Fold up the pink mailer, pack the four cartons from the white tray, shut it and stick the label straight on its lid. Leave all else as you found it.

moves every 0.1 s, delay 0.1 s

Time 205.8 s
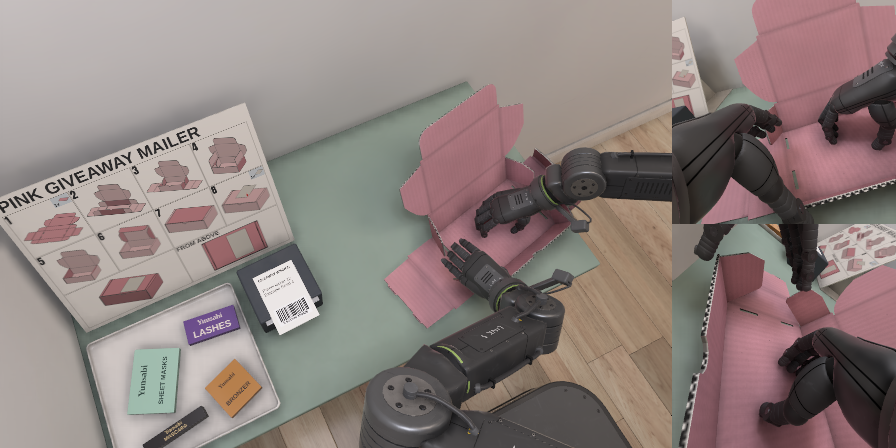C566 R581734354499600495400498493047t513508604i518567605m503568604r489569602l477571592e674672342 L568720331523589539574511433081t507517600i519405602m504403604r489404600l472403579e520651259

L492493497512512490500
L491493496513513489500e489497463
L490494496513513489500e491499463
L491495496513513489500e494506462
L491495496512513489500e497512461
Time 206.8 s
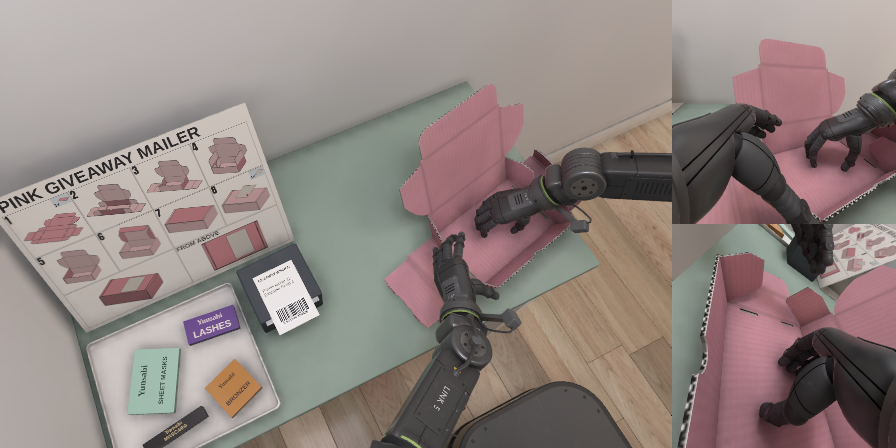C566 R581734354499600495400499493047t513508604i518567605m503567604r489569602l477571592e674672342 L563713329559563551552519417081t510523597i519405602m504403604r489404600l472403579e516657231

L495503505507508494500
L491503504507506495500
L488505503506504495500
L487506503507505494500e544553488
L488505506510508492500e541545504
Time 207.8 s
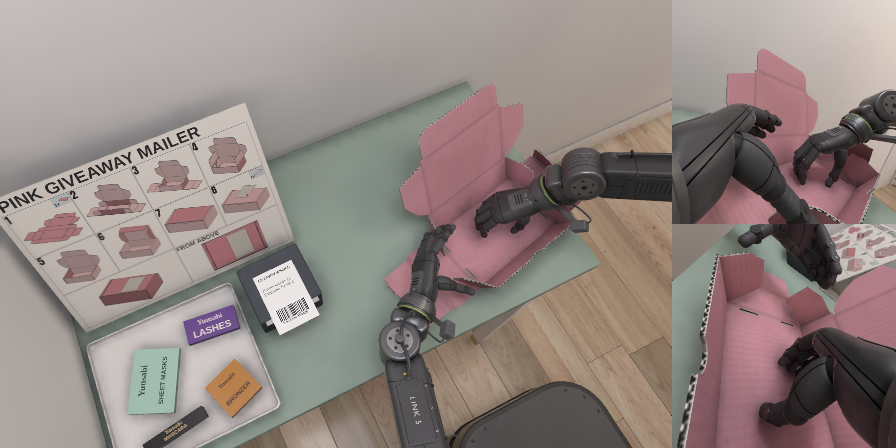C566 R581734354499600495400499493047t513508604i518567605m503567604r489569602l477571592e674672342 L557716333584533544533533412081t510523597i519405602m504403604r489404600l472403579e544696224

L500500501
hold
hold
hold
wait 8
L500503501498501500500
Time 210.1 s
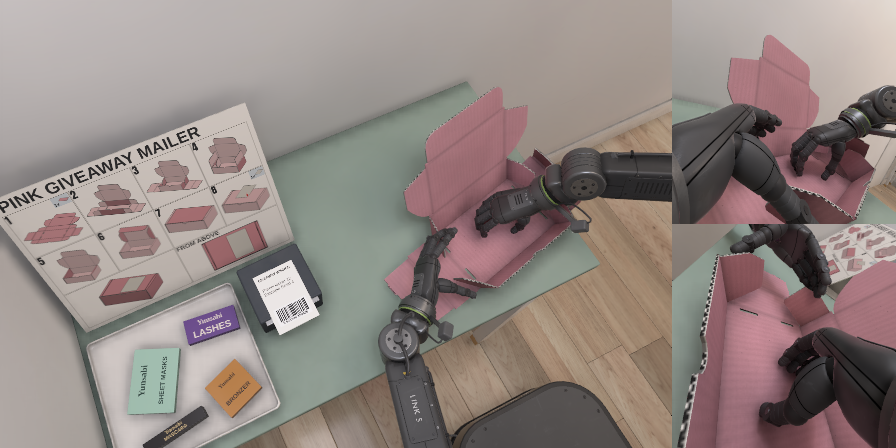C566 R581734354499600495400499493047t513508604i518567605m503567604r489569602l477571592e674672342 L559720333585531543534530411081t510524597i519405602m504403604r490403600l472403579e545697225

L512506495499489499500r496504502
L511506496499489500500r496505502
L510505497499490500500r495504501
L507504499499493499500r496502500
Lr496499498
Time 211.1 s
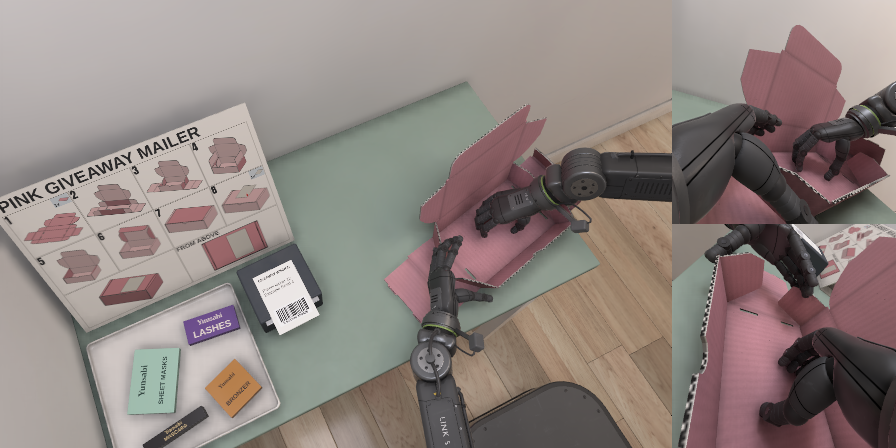C566 R581734354499600495400499493046t513508604i518567605m503567604r489569602l477571592e674672342 L563722331576531557550529418081t510524597i519405602m504403604r489400598l472403579e552700216

Lr502508505
Lr499511505
Lr498503501
Lr498498498
Lr499495497
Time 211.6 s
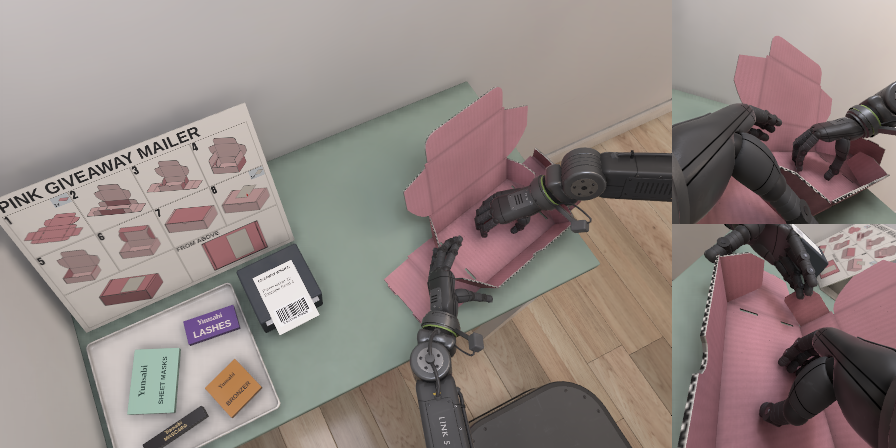C566 R581734354499600495400499493046t513508604i518567605m503567604r489569602l477571592e674672342 L563722331576531557550529418081t510524597i519405602m504403604r490408603l472403579e551700216

hold
hold
R502506499 L500488498
R502504499 L498476495
L491472489
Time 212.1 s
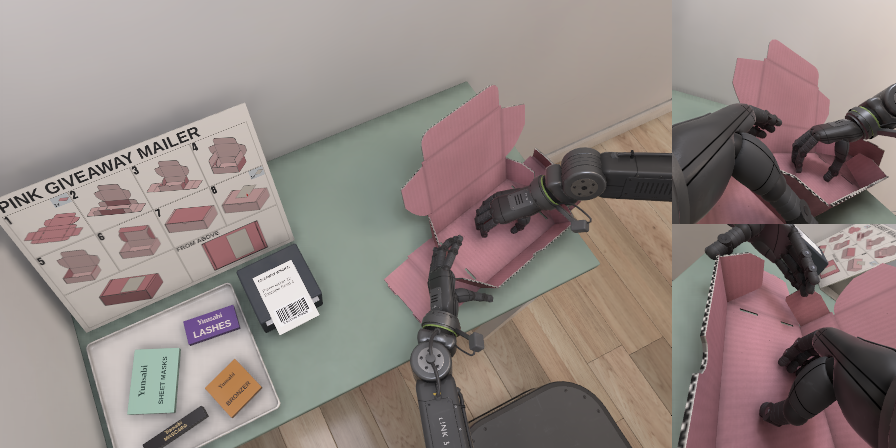C566 R581734354499600495400499493046t513509604i518567605m503568604r489569602l477571592e674672342 L563720331576531557550529418081t510524597i519405602m504403604r489404600l472403579e551700216

R502504499 L482474484
L476478481e488485482
L476479481
L484486487
hold
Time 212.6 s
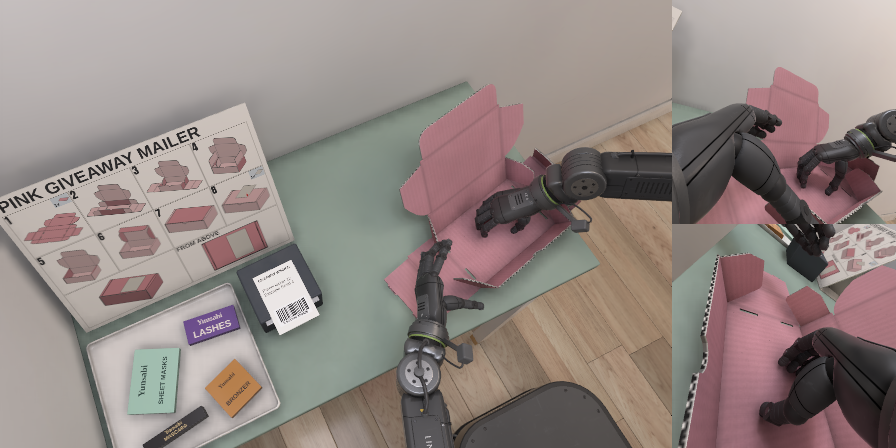C566 R581734354499600495400498493046t513509604i518567605m503568605r489569602l477571592e674672342 L555709323576531557550529418081t510524597i519405602m504403604r489404600l472403579e543692208

hold
hold
R501504500500503500500 L492498511496497498500t502484507i499507503m500510501r500507502l505503502
R501504500500505500500 L484496521491495495500t502479508i499512504m500516501r500512502l505508506e468477519
R500504501500507500500 L478495529487493494500t502478506i499515503m500516501r500514501l503510507e456464527
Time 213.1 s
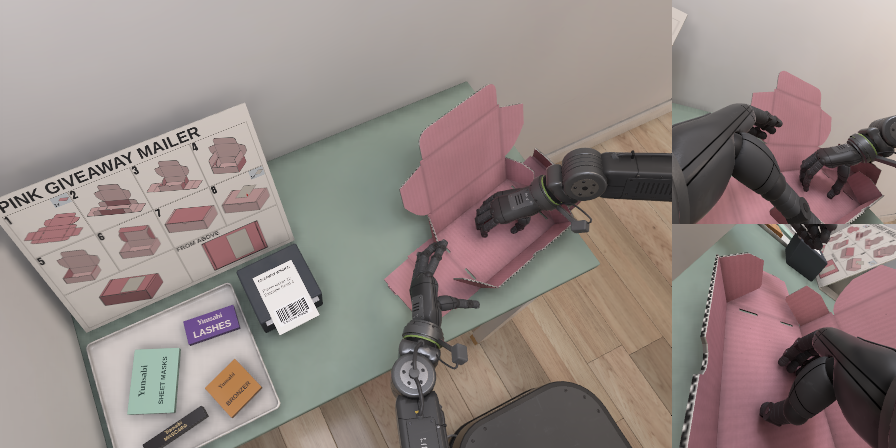C566 R581734354499600495400498494046t512509604i518567605m503568605r489569602l477571592e674672342 L552708325576531557551526418081t511517601i518409603m504409605r489408601l475405581e541690208

R499504501499507501500 L475495530486492493500t501488502m500512500r500511500l501511507e454456532
R499504501499508501500 L473495530485492494500t500498500i500509500m500512500r500512500l500510505
R499504501500508501500 L472495530485491494500t500503500i500511500m500512500r500513500l500510504
R499504501500508500500 L472495530485491494500t500502500i500511500m500505500r500506500l500509503
R499504501500507500500 L473495530485491494500t500499500i500504500m500504500r500505500l500509501
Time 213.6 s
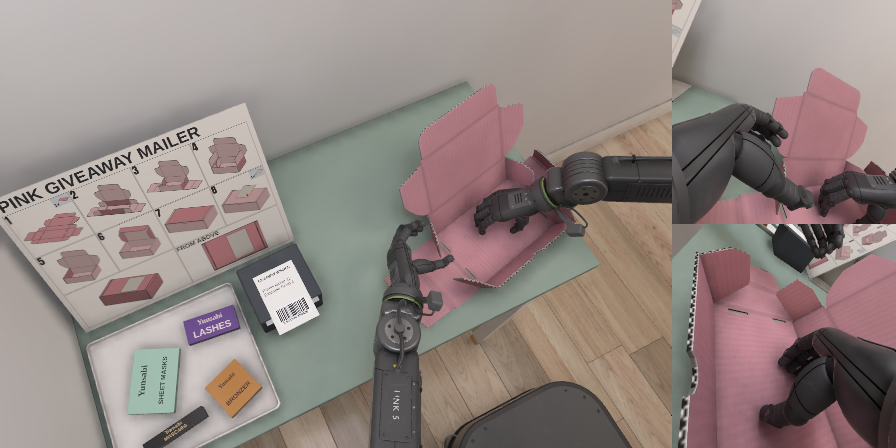C566 R581734355498600495400498505048t512506604i518567605m503567605r489569602l477571592e675672342 L541706339573535559562503421061t512503605i518429606m504431605r489430602l477423591e523673222

Rt501507500 L473496530485492494500t500493500i500503500l500507501
Rt501508501i500499500 L474496530485492494500t500489500
R501504499500501501500 L474495531485492494500t500489500l500501500
Rt502509500 L475494530486492495500t500497500i500503499m500502499
Rt502512499i500498500m500500501 L482495521490494498500t501485499i500509499m500505499
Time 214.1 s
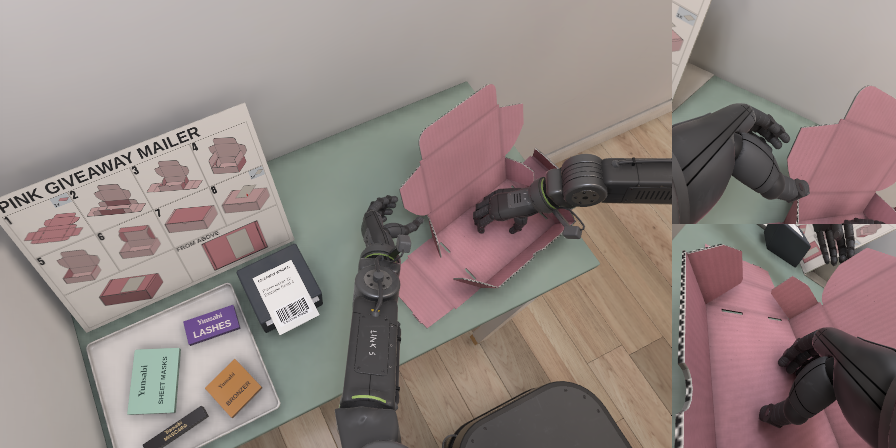C566 R580734355498600495401499510048t511506605i518567605m503566605r489569602l477571592e675672342 L530704352570540559570479431046t512492605i518433606m504433605r489432602l477431592e515653241

Rt502515499i500496500m500499500 L491497510495497500500t500497500i500499500m499500500
Rt502514499i500497500 Lt501489499i500502500m500501500
R500505499t501509500i500499500m500500501 Lt500503500i500495500m500497500
Rt501506500i500502500m500501500 Li500497500m500498500
Rt501504500
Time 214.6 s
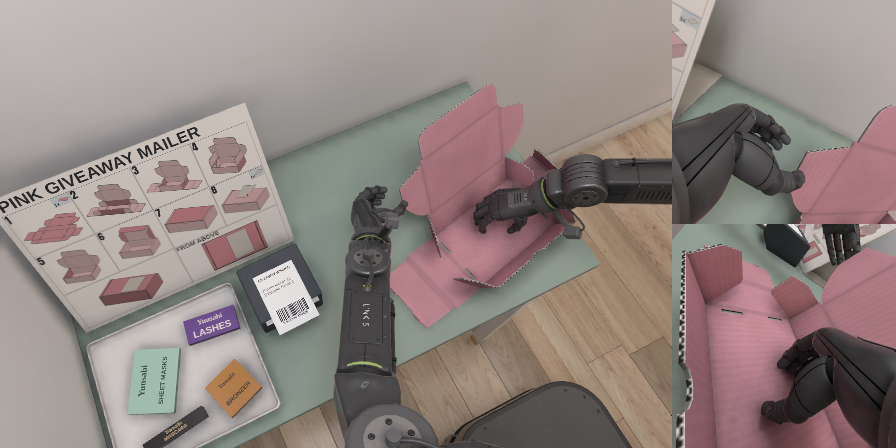C566 R580734355498600495401498510042t512510604i518564605m503566605r489569602l477571592e675672342 L526703356569542559572474436037t513484604i518435605m503434605r489432602l477431592e516645249

R501503499t501503500i500503500 L501500500
R501491498 L502500496500498500500
R502476498499501502500t501502500e508489507 L504500491500495500500t500501500
R510460501497507505500i500501500 L505499487499493500500
R520453504495513508500t500498500i500502500m500501500 L506499485499493500500
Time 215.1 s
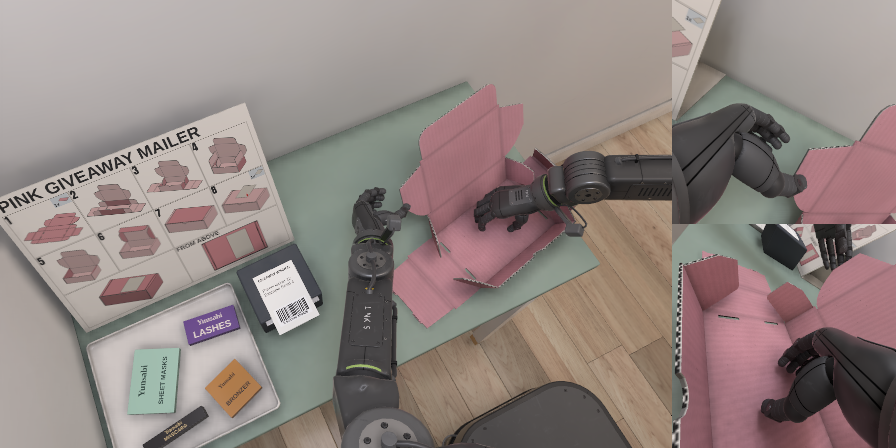C566 R580730355497600494401498511042t513512604i518567605m503567605r489569602l477571592e676671343 L526704355566543561574473438042t513488604i518434605m503433605r489432602l477431592e515644248

R528452506494517511500 L506499485499493500500e498506485
R531454508493518512500i500501500 L506500486500493500500e498508483
R536460511492519513500 L506500486500493499500e499510485
R542467514492519513500 L505500487500493499500e499507487
R547473517492519512500 L504499491e500505492
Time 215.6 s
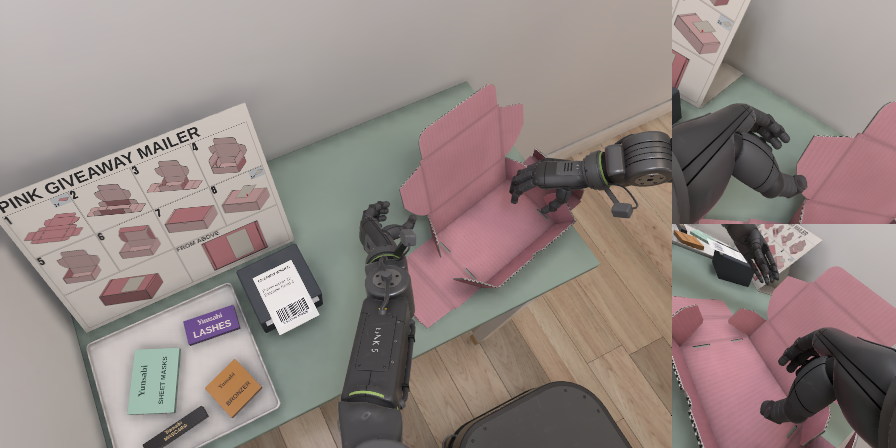C566 R592710359478597488409484537045t513511604i518568605m503568605r489569602l477571592e695666345 L528704349559543568580472447042t513488604i518434605m503433605r489432602l477431592e514646241

R546478516493518511500 Le500502496
R533486512495512508500
R517494505497506504500
R505498501
hold
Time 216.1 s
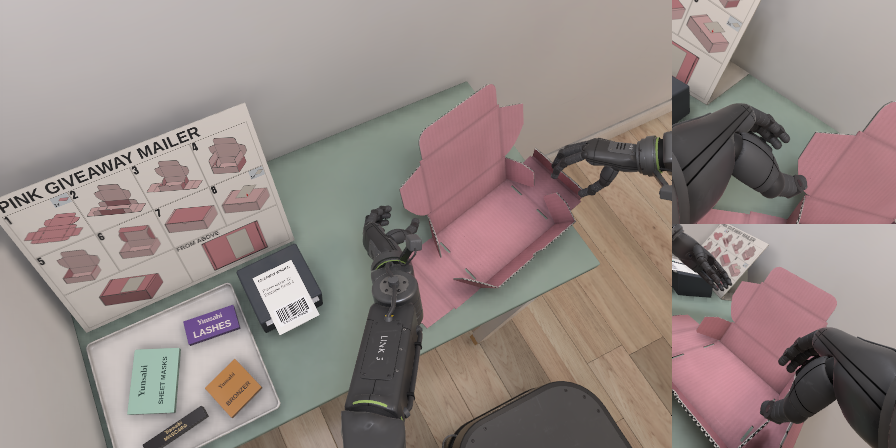C566 R606703364464592487420477555045t513510604i518568605m503568605r489569602l477571592e713664340 L529704347557543570582472450042t513488604i518434605m503433605r489432602l477431592e514647238

hold
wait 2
L501499499
L501499498
hold
hold
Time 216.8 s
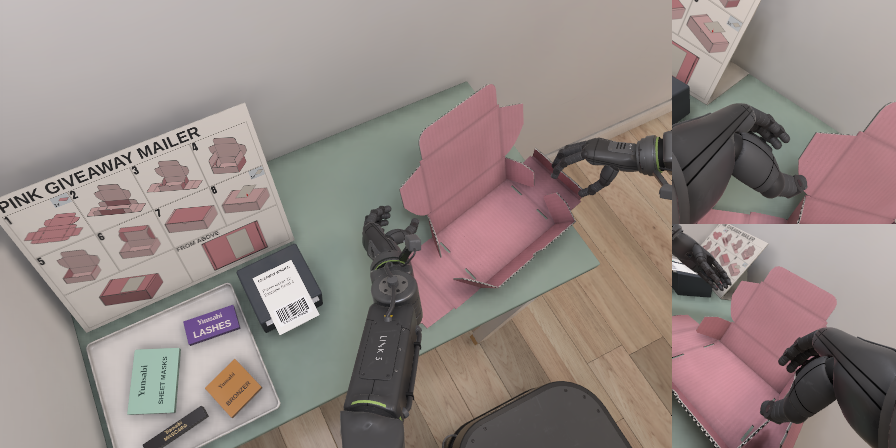C566 R606703364464592486420477556045t513510604i518568605m503568605r489569602l477571592e714664340 L529704347557543570582472450042t513488604i518434605m503433605r489432602l477431592e514647238

L501499499
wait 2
L501499500 B500499501
R502499498500501500500 L502499501 B500498503
R504499498500502500500 L503499503500501500500 B501495507
R505500497500503501500 L503499504500503500500 B502492511
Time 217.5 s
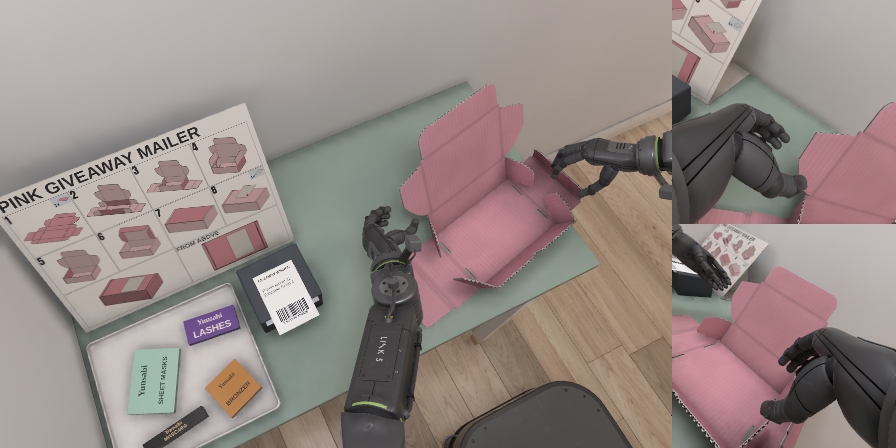C566 R606702364464592486420477556045t513510604i518568605m503568605r489569602l477571592e714664341 L529704347557543570582472450042t513488604i518434605m503433605r489432602l477431592e514647238

R506500497500503501500 L504499507500504501500 B502490514
R507500497500504500500 L505499508500504501500 B502489517
R508499496500504500500 L506499509500504500500 B502487519
R509500495500505500500 L505499509500505500500 B502485520
R509500495500505500500 L505499510500505500500 B503485521
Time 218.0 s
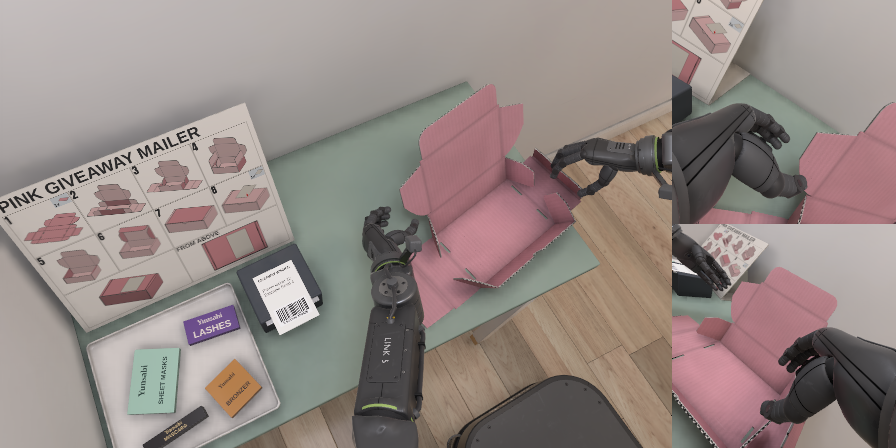C566 R605703364464592486420477556045t513510604i518568605m503568605r489569602l477571592e715665346 L529704347557543570582472450042t513488604i518434605m503433605r489432602l477431592e519646237

R509499496500505500500 L506499510500505500500 B503485522
R508500496500505500500 L505500510500505500500 B503485521
R508499496500505500500 L505500509500505500500 B502486520
R508500496500504500500 L505499508500504501500 B502488518
R506499496500504500500 L504498507500503500500 B502490515
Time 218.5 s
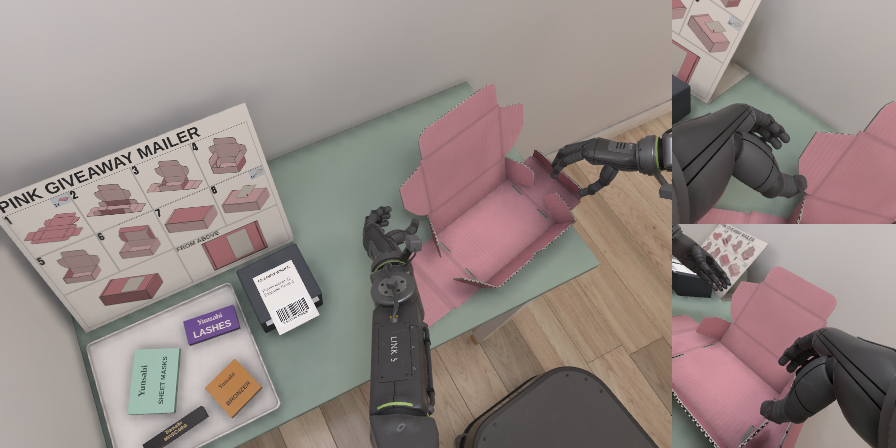C566 R606703364464592486420477556045t513510604i518568605m503568605r489569602l477571592e716666354 L529704347557543570582472450042t513488604i518434605m503433605r489432602l477431592e526645238

R505500496 L503499505500503500500 B502492512
R503500497500502500500 L502500503 B501494508
R502499498 B500496505
L501499500
R501499499
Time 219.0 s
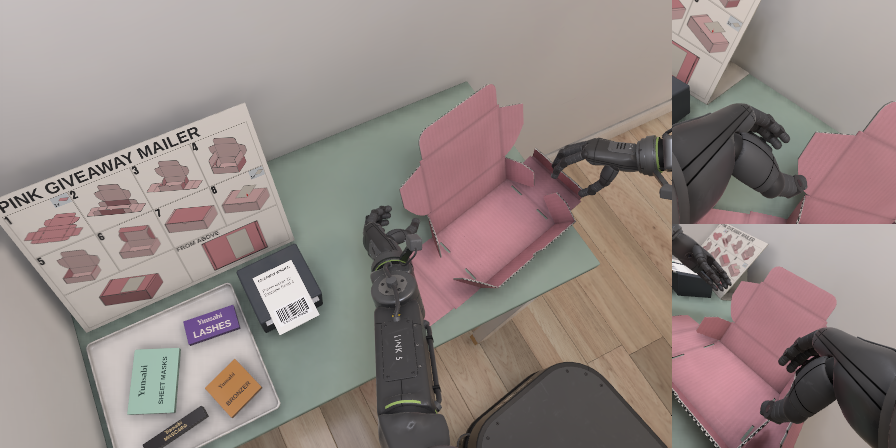C566 R606703364464592486420477556045t513510604i518568605m503568605r489569602l477571592e716667358 L529704347557543570582472450042t513488604i518434605m503433605r489432602l477431592e529644239

hold
hold
L508505508
R501499499 L515510517500501501500
L519514522
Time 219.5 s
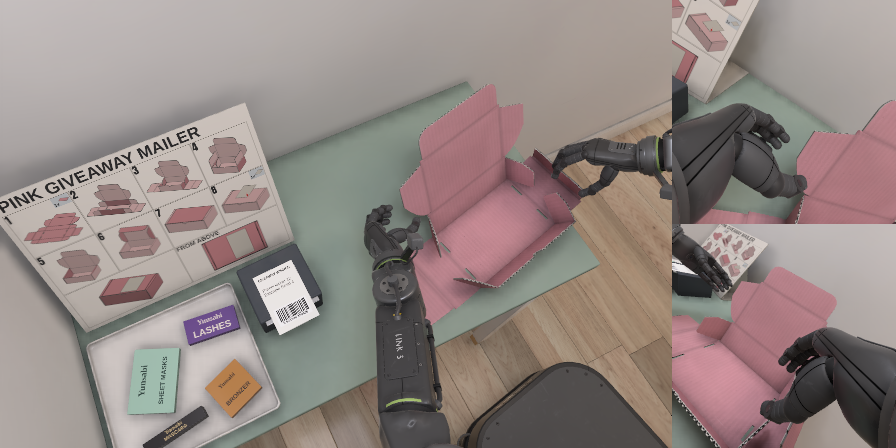C566 R606703364464592486420477556045t513510604i518568605m503568605r489569602l477571592e716667358 L530705349557543570582472450042t513488604i518434605m503433605r489432602l477431592e529645239

L520513523e508523520
L519513522
L518512519
L512508512
L506503506
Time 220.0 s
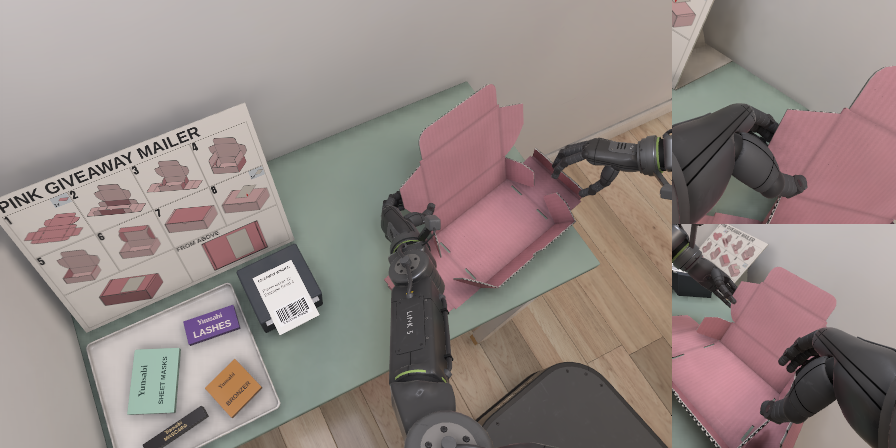C566 R606703364464592486420477556045t513510604i518568605m503568605r489569602l477571592e716667358 L538711359558543569582473449042t513488604i518434605m503433605r489432602l477431592e533653248

hold
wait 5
L500499498
hold
hold
hold
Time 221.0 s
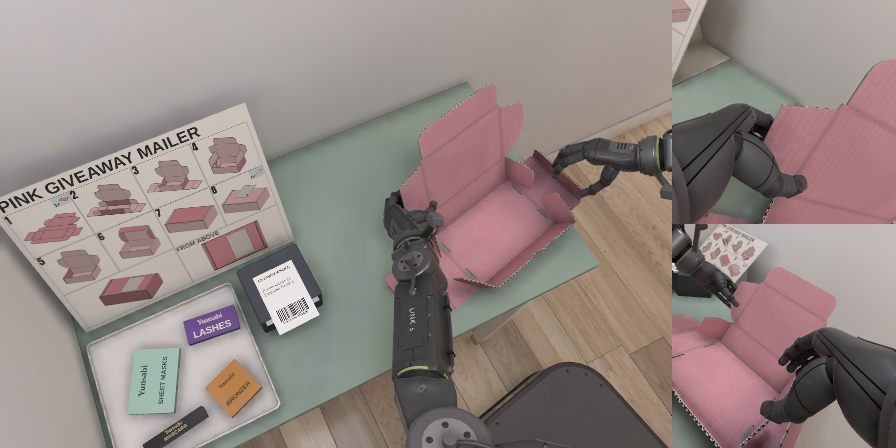C566 R606703364464592486420477556045t513510604i518568605m503568605r489569602l477571592e716667358 L539711359557543569582473450042t513488604i518434605m503433605r489432602l477431592e533655249

Lt500497500i500503500m500502500r500503500l500503500
Lt500495500i500505500m500504500r500505500l500505500
Lt500495500i500505500m500504500r500505500l500505500
Lt500496500i500505500m500504500r500505500l500505500
Lt500496500i500505500m500504500r500505500l500505500
Lt500496500i500504500m500504500r500505500l500505500
Lt500496500i500505500m500504500r500505500l500505500
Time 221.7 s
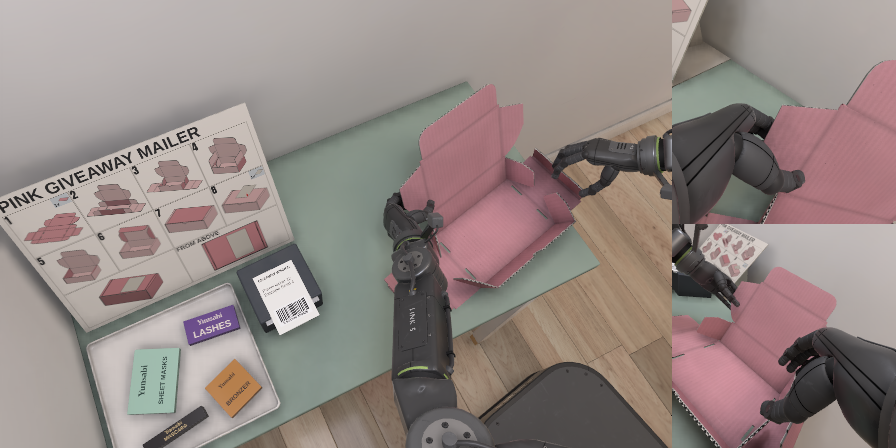C566 R606703364464592486420477556045t513510604i518568605m503568605r489569602l477571592e716667358 L539711359557543569582473450029t513482605i518441605m503439605r489440602l477439592e533655249

Lt500496500i500505500m500504500r500505500l500505500
Lt500496500i500505500m500504500r500505500l500505500
Lt500495500i500505500m500504500r500505500l500505500
Lt500495500i500505500m500504500r500505500l500505500
Lt500495500i500505500m500504500r500505500l500505500
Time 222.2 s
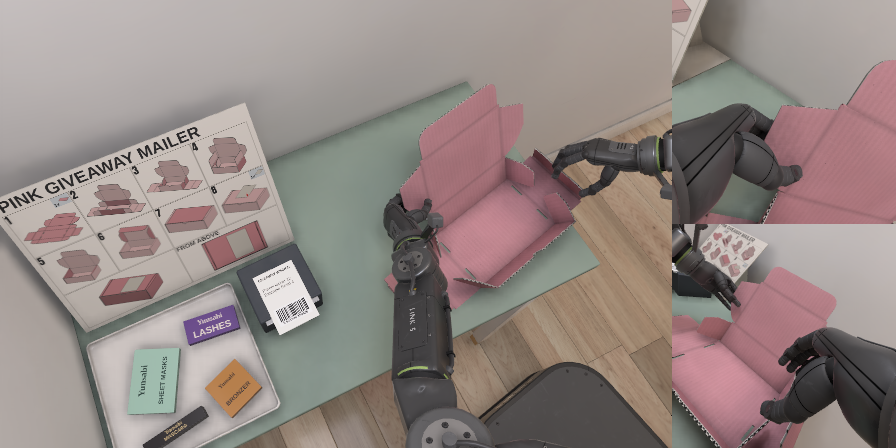C566 R606703364464592486420477556045t513510604i518568605m503568605r489569602l477571592e716667358 L539711359557543569582473449016t513476605i517448605m503445605r489448602l476447592e533655249

Lt500495500i500505500m500504500r500505500l501506500
Lt500495500i500505500m500504500r500505500l501506500
Lt500495500i500506500m500504501r500505500
Lt499500500i500502500m500504501
Li500500499m500505500l500501500
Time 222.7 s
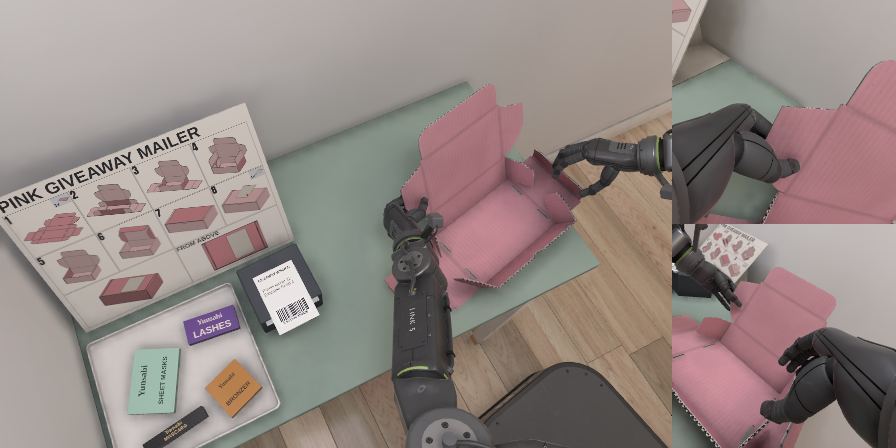C566 R606703364464592486420477556045t513510604i518568605m503568605r489569602l477571592e716667358 L539711359557543569582473449004t513470605i518455606m503451605r489455602l477455592e533655249

Lt500497499i500500499r500502500l500501500
Lt502481493i499510496m500504497r501504499l500504500
Lt504468484i498518493m501506496r501505498l500503500
Lt506461475i498524488m501509494r502507497
Li497524487
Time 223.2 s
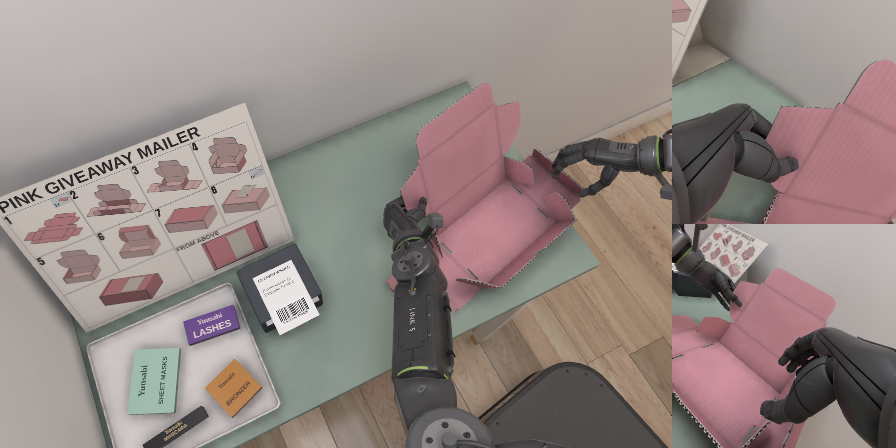C566 R606703364464592486420477556045t513510604i518568605m503568605r489569602l477571592e716667358 L539711359557543569582473449000t513467604i518456606m504456604r489458603l477459592e533655249

Rt499493500i500507500m500507500r500507500l501501501 Li497525486r501506497
Rt498487500i499506501m500518500r500508500l501511497
Rt498488500i500517498m500518500l500514495 Lt504464476
Ri501516497m501518498
Ri501514497m500518496l498509496
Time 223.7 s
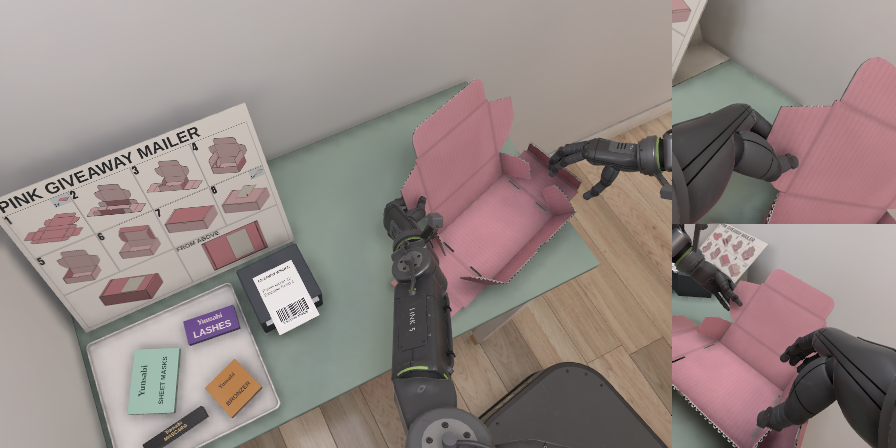C566 R606703364464592486420477556068t511500604i517578606m503583605r489576602l478579590e716667358 L539711359557543569582473449000t514466604i518456606m505457604r489459602l477459592e533655249

Ri501508498m500518495
Ri500506498m500514495
Ri500506498m500510497
Rm500507497
Ri500503498m500506498l500501499
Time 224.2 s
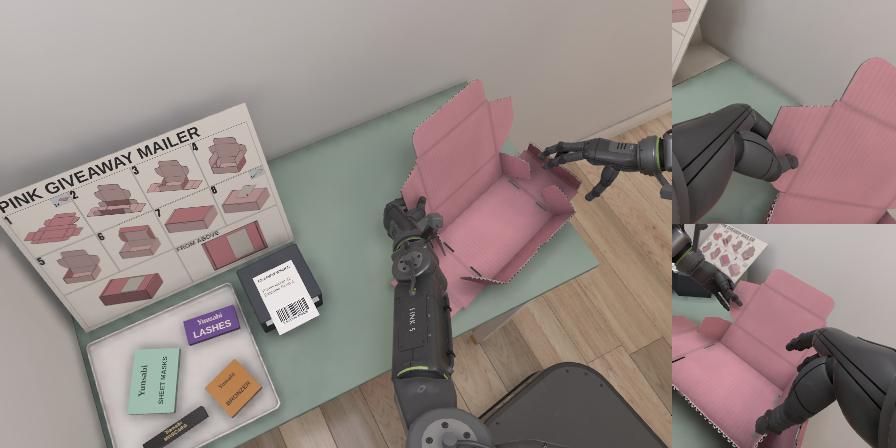C566 R606703364464592486420477556081t510497604i518595601m503608599r490577602l476587586e716667358 L539711359557543569582473449000t514466604i518456606m505457604r489459602l477459592e533655249

Rm500505498 Lt504464477i497526485m499507496
Rm500505498
Ri500501500
Ri500499501
R502499499500501500500i500500501 L501499499501501500500
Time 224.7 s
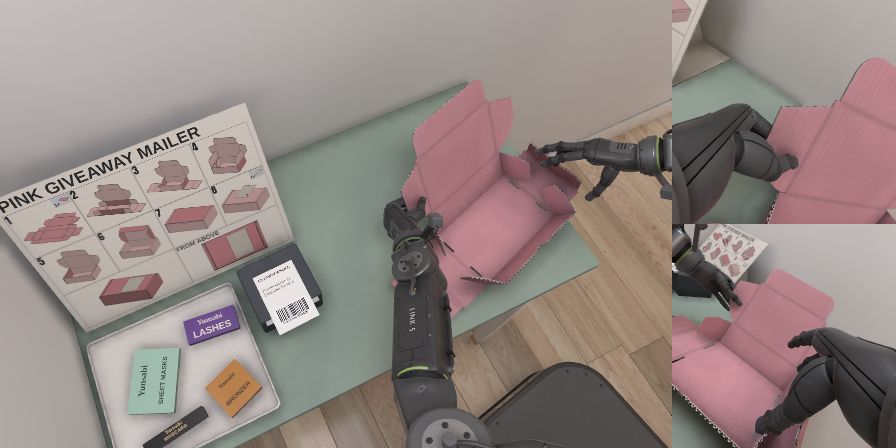C566 R606703364464592486420477556081t510497604i519599599m503617596r490577602l477585587e716667358 L539711359557543569582473449000t514466604i518456606m503457604r489459602l477459592e533655249

R511499501498507502500 L503498496503504502500
R520499503496514503500 L506497493506509503500
R527499504494519504500 L509496490507512505500
R529499504494520505500 L510494489508513506500
R529499504494520505500 L510495488507514506500i497527484m501506497
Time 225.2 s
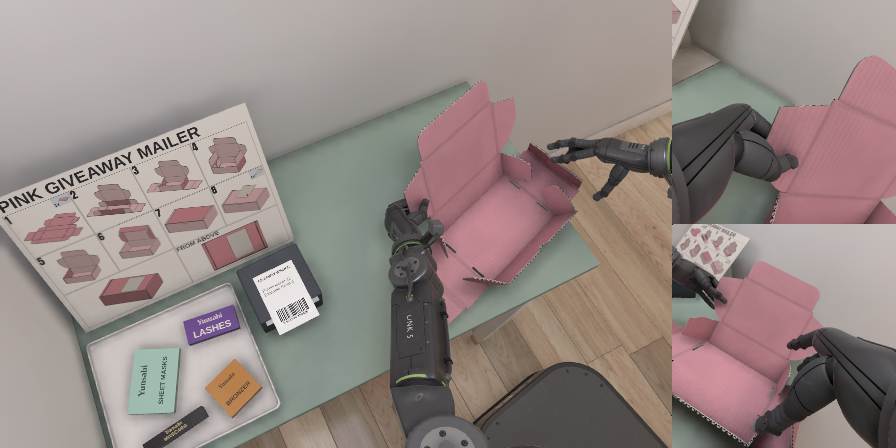C566 R611702365459590488429477567081t510497604i518597601m503617596r490577602l477585587e722667356 L541710358562541567578478441000t514466604i518456606m503457604r489459602l477459592e533657247

R529499504494521505500 L509496488507514506500
R529501504494521504500 L509497488506514507500
R527504503494521504500 L509498489505513507500
R520512502494520504500 L507499492501509509500
R512519500494520505500 L504501496497505509500
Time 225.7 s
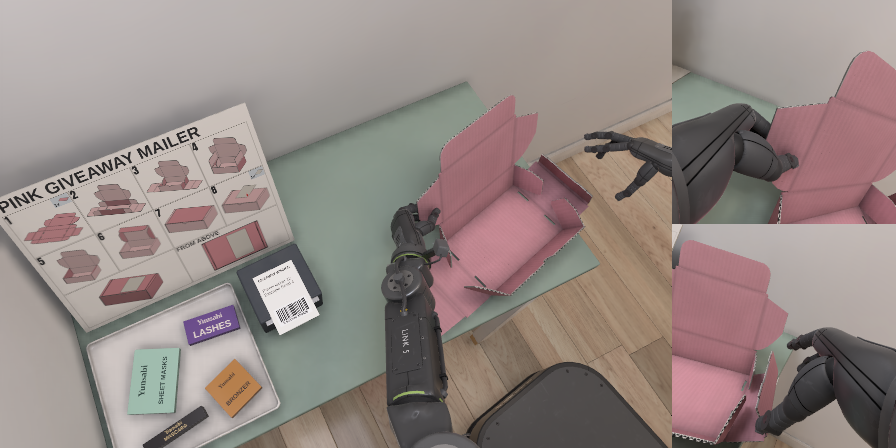C566 R624702368450586494456481588081t510497604i518597601m503617596r490577602l477586587e732667349 L545709353571542557566492425000t514466604i518456606m504457604r490460602l477459592e533658243

R502525499494521505500e490528490 L502501498496502507500
R496526498494521504500 Lt502464477r501504498
R492527497494521504500
R492526496494520504500 L500500499
R492527495495515503500
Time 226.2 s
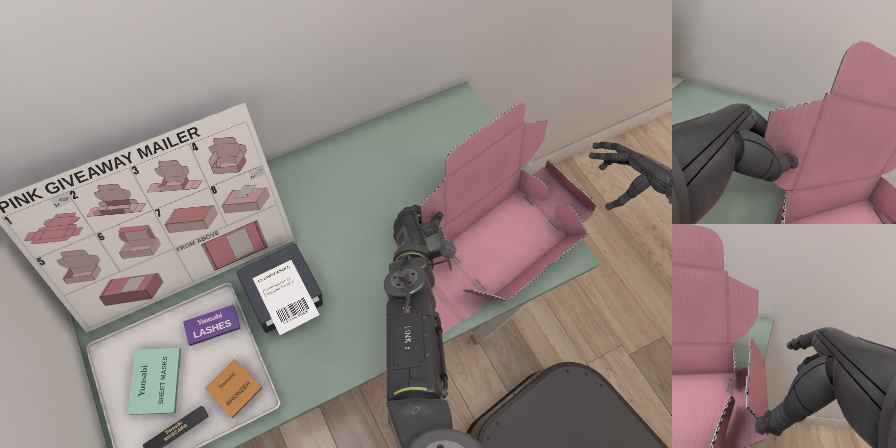C566 R625712368443582503487488598081t510497604i518597601m503617596r490577602l477586587e729678344 L546710352569549553563495422000t514466604i518456606m504457604r490460602l477459592e532654244

R493527495497509502500
R493527494499504501500
R494525494
R496517495
hold
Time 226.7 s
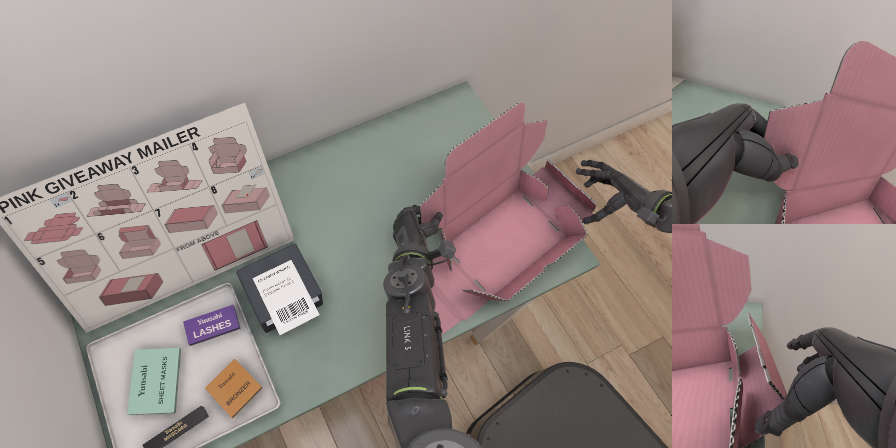C566 R621724366441580507501492600081t510497604i518597601m503617596r490577602l477587586e723689338 L546710351569549553563495422000t514466604i518456606m504457604r490459602l477459592e532654244

hold
Lt502465478i497528483m500505497
hold
R502499499
R505499494 L501502499
R509500488500501500500 L501504499
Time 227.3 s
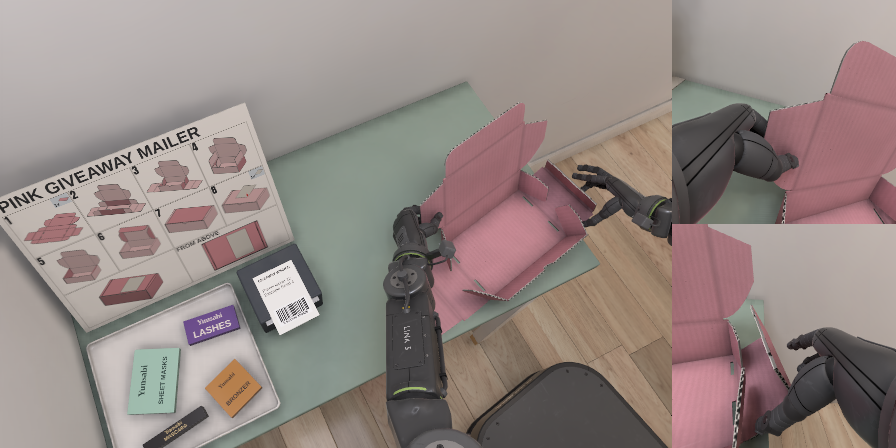C566 R621726365441581507501492600081t510497604i518597601m503617596r490577602l477587586e722690337 L546710351569549553563495422000t514466604i518456606m504457604r490460602l477459592e532654244

R511500483e508498495 L503504496
R511500482500501500500e508498495 L505503493499500501500
R508500487500501500500 L507502491
L508503490
R501500498 L508503489t500465478
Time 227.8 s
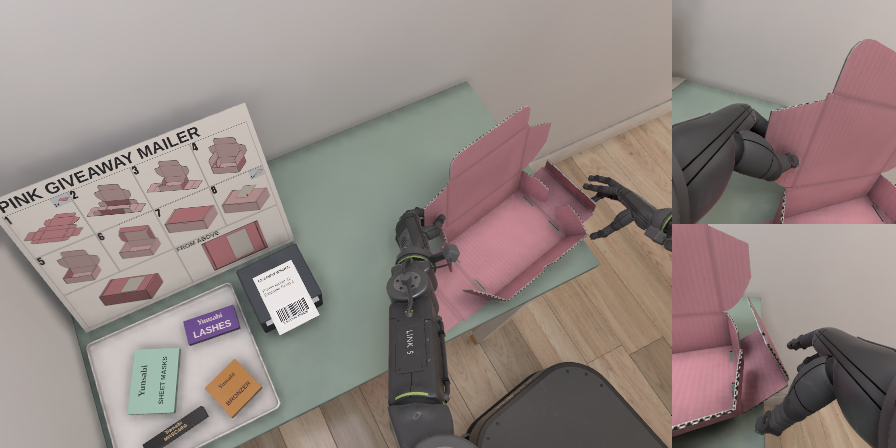C566 R625727359441580508503492600081t510497604i518597601m503617596r490577602l477587586e726689335 L547709350569550553563495422000t515466604i518456606m505457604r490459602l477459592e532655242

L508503490
L506504492
L504504495
hold
hold
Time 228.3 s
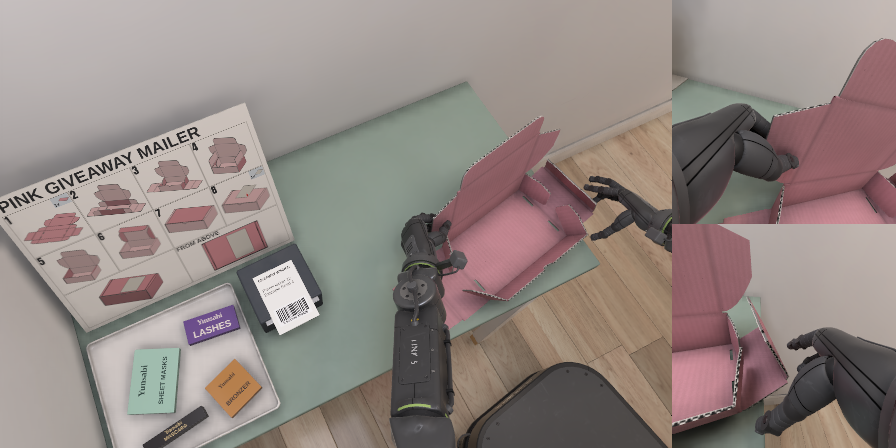C566 R625727359441580508503492600081t510497604i518597601m503617596r490577602l477587586e726689335 L549709347569550553563496422000t514466604i518457606m505456604r489458603l477459592e531655239

hold
hold
hold
R499500500
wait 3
R497500497499500500500 L502505497t500465478m499505498r501507497
R494501494497500500500 L503505497
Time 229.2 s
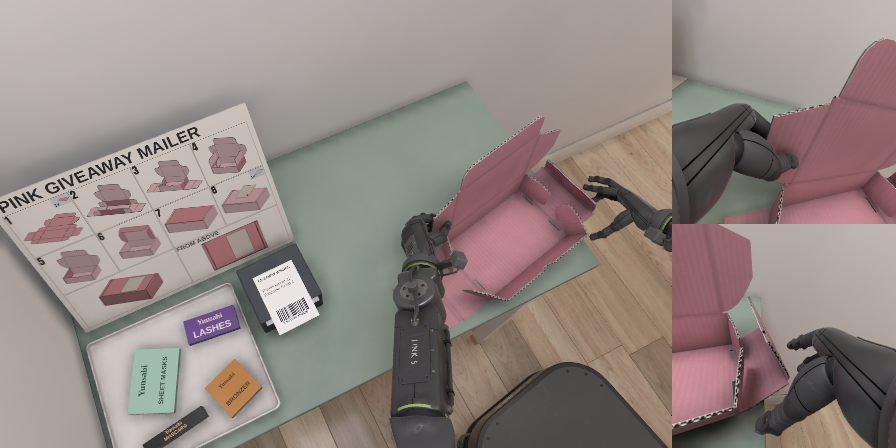C566 R625727359441580508503492600081t510497604i518597601m503617596r490577602l477587586e726689335 L549709347569550553563496422000t514466604i518457606m504456604r489458603l477459592e531655239

R492501492496500500500 L504505496
R491500492497501500500 L504506496
R490497492505503500500 L503506496
R489493490513506500500e483521481
R489491489518509500500i501502499e480528470 Lt499465479r502508496
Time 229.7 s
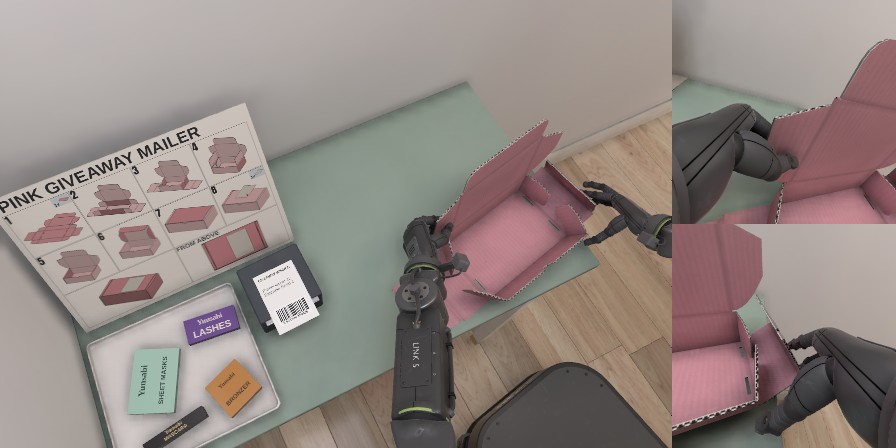C566 R621727356441581509505492600081t510497604i518597601m503617596r490577602l477587586e722692334 L550709346569550553563496422000t514466604i518457606m503456605r489458603l477459592e531655238

R489491489518510501500i501503498e478529464
R489493495515508501500i500502499e481522470
R490496502511504501500r500499499e485514480
R490498507507502500500e488509488
R491499508i501500500r500499499e490507492
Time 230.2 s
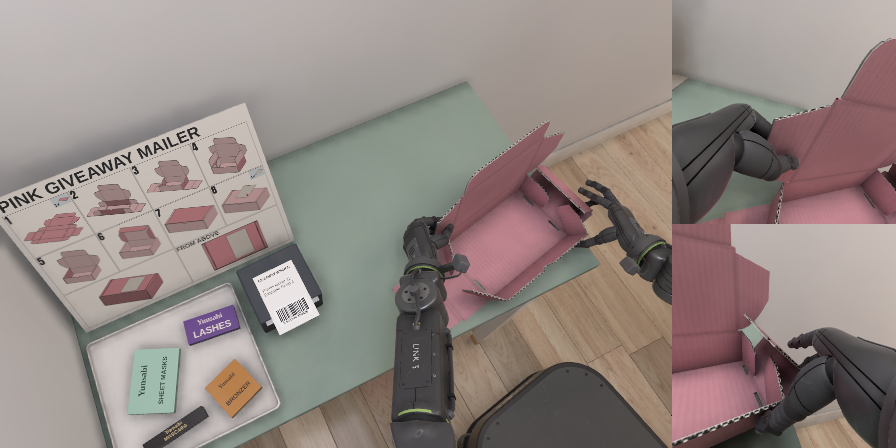C566 R616723355443575533516470594081t510497604i519599600m503617596r489577602l477587586e714702321 L550709346569550553563496422000t514467604i518458605m503457605r489458603l477459592e531655238

R494499505t502501500i500499500r501499500
Rt504502500r501499501 Lt499464478m501503499
R499500500t505502500
Rt506503500i500501500r500500502
Rt506504500
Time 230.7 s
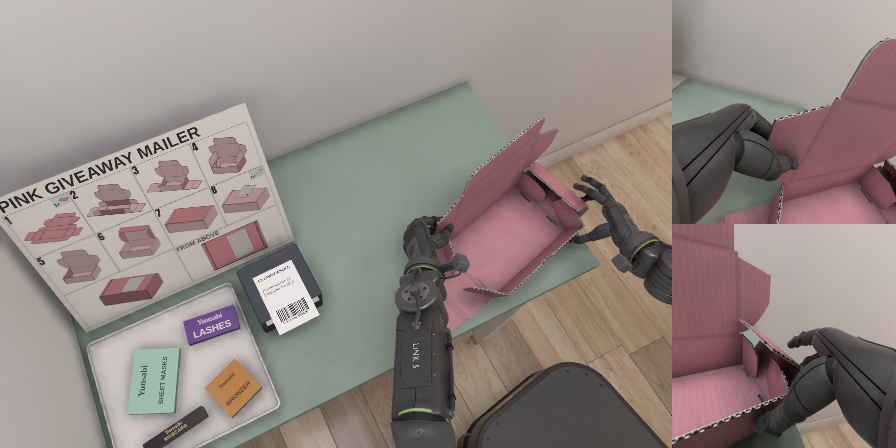C566 R615723357444575535516468593081t511498604i519598600m503617596r490577602l477587586e711704319 L550709346569550553563496422000t514467604i518457605m504457605r489458602l477459592e531655238

Rt506505500
Rt505505500r499498500
Rt504505500r500499499
Rt503505500
R500499501501501500500r500501499 L502505500
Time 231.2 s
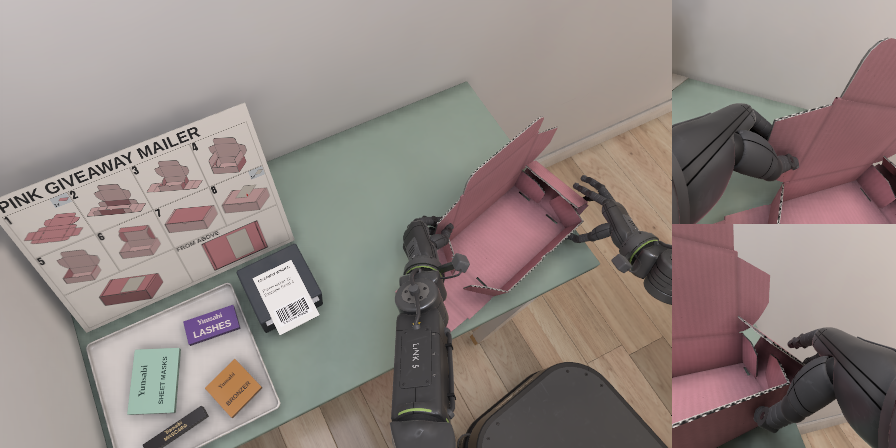C566 R614723357443575535516469594081t516503604i519599600m503617596r489577603l477587586e711704319 L550709346569550553563495422000t514467604i518457605m504457605r489458602l477459592e531655238

R501500502503503498500r500501498e494504493 L501505501
R499500501506504497500t502501500e490508485 L500506502
R494500498510504498500t501499500r501499499e486511478 L499505503
R489499494513503500500t500498500e484511473 L499505502
R486499492514502501500t500497500r501498501e484510472
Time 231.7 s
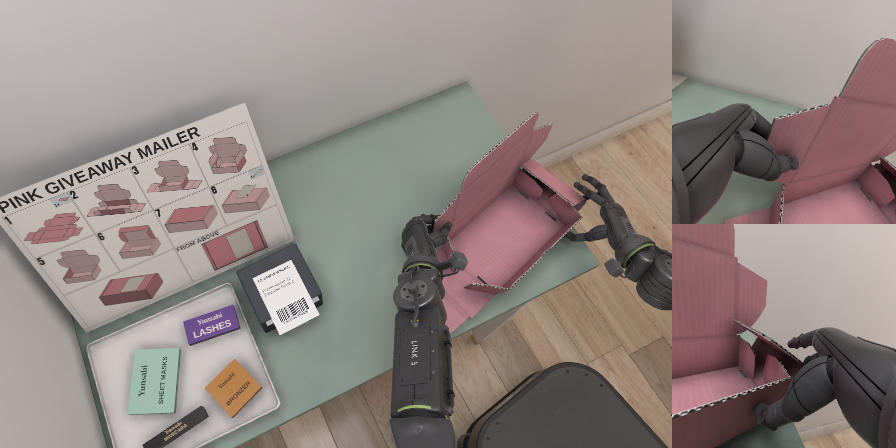C566 R614723357447573543519460590081t516504604i519599600m503617596r490578601l477587586e709706315 L549709347569550553563495422000t514467604i518457606m504457605r489459602l477459592e531655239

R487500491512501502500t501497500r501497502e486508474 L500505500
R488501491510500502500t501497500r501496503e488506479
R489501492507499502500t501499500r500496503e490505483
R491500493505500501500e491504485
R493500495e492503488
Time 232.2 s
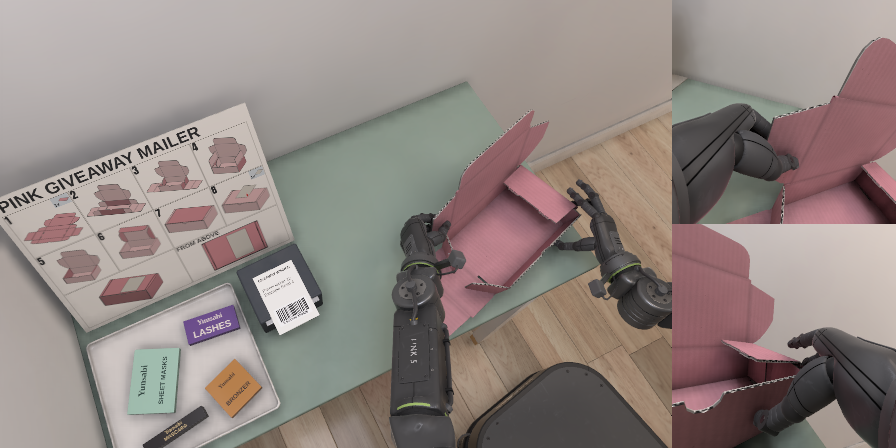C566 R608723354446564555521447582081t514500603i519599600m503617596r490576604l477587586e703710305 L549709347569550553563495422000t514467604i518457606m504457605r489459602l477459592e531654240

R496500497
R498500498501500501500t502500501r501504497
R498500499t502502502r502507496
Rt503505501r503507496
R499500500500500500500r503503496 Lt498465478
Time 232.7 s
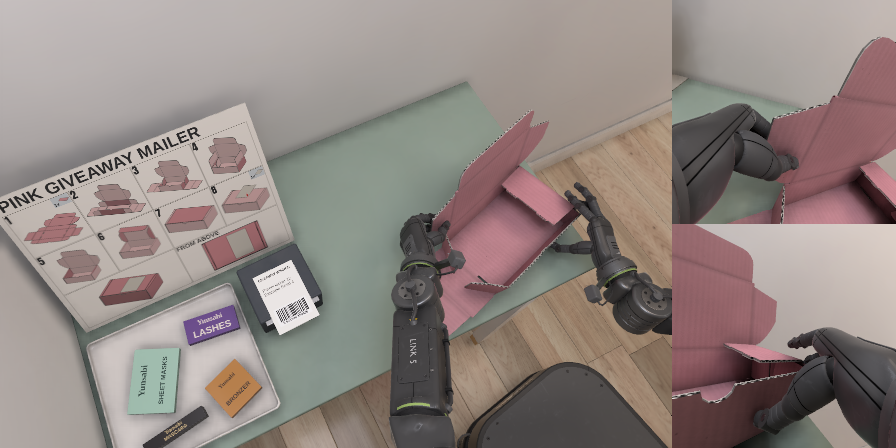C566 R607723352446562556521445581081t514501605i519599600m503617596r489583601l477587586e701710302 L548709347569550553563495422000t514467604i518457606m504457605r489459602l477459592e531654239

Rt503501500r502497498
Rt503503500
hold
hold
hold
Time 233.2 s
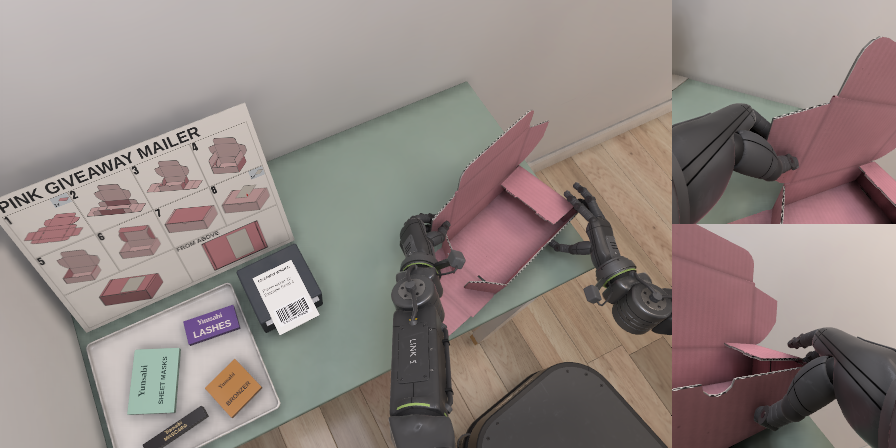C566 R607723352446562556521445581081t515503604i519599600m503617596r491584598l477587586e701710302 L548709347569550553563495422000t513467604i518457606m504457605r489459602l477459592e531654239

hold
L503505500
L504505501
L505505502
R501500501499499500500 L505505502
R502499504494495498500 L505505502
